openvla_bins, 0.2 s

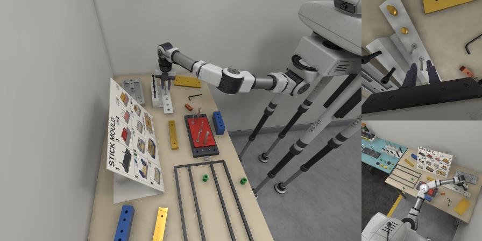R -87 -195 1033, -5 67 74, 99 11 -3, 26. Base. Camera 1564, 5 -67 -74

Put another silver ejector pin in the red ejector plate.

128 129 129 128 128 128 0 128 128 128
